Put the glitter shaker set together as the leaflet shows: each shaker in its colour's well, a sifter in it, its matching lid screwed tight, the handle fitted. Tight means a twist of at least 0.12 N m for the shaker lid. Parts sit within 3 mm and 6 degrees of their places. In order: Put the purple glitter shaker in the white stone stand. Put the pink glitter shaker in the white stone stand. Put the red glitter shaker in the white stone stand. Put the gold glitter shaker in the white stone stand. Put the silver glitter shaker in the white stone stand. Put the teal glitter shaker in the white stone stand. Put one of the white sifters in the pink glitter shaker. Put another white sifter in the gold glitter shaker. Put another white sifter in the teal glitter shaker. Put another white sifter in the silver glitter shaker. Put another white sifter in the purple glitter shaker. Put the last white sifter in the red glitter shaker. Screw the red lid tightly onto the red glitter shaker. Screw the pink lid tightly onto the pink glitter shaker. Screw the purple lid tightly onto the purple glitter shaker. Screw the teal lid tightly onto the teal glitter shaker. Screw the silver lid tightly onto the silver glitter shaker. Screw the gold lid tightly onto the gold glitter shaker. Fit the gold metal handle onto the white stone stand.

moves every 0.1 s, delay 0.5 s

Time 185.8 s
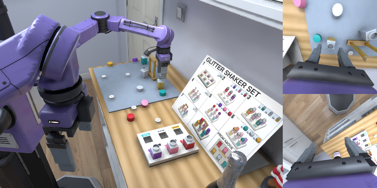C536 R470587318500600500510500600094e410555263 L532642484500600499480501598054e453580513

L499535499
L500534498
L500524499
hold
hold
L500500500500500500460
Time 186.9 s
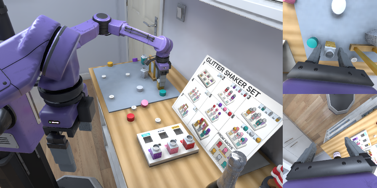C536 R470587318500600500510500600094e410555263 L531654484500600500480500598052e454583512

L499489498
L499477494500499500500
L501464482e502493498
L503458468
L505460449500498500500
L506467434
L509477422500497501500e536481469
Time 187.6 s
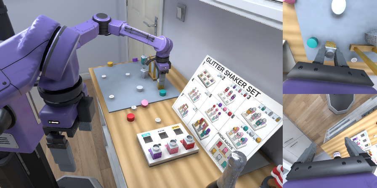C536 R470587318500600500510500600094e410555263 L531653483500600500480500598031e453582512

L512486417500497501500e541482461
L514495414500496500500e543486455
L515502414500496500500e542490450
L514508415e540494446
L513511416499497500500e537498443
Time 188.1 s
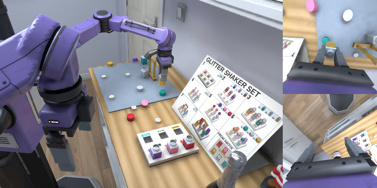C536 R470587318500600500510500600094e410555263 L533638467500600500478500597031e461576507

L513515418499497499500e533502441
L512517421499496499500e529506439
L511520426e524509440
L509521433499498499500e519512444
L507520447499498499500e513513455
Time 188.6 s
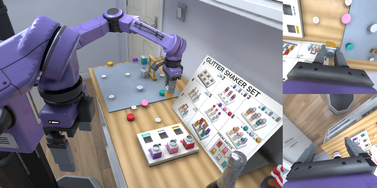C536 R470587318500600500510500600094e410555263 L538637434499600501473499596031e477572486

L505516462
L503510479
hold
hold
hold
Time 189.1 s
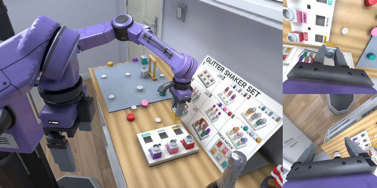C536 R470587318500600500510500600094e410555263 L542644404499600500469499595031e487575463

hold
hold
L501503500
L501505501
L501506501
